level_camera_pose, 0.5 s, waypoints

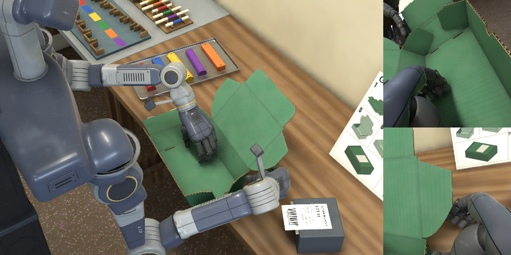R 145 1182 1001, -39 66 64, 91 17 37, 53, tips 15 13 124, 21 81 125, 4 82 125, -13 82 122, -28 84 109. L -30 1242 1150, 0 100 0, -57 0 82, 58, tips 16 -11 125, 21 -84 125, 4 -84 125, -12 -85 122, -27 -87 109. Base. Camera 1259, -2 70 71, 100 3 0
R536796500461566564591517537053t500500500i500500500m500500500r500500500l500500500 L493810538500600500443500582058t500500500i500500500m500500500r500500500l500500500 B500500500

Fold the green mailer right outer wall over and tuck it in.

R537796500461567564591517537038t501515498i500490499m500494500r500493500l500493500 L493813538500600500443500582058t499501500i499500500l500501500
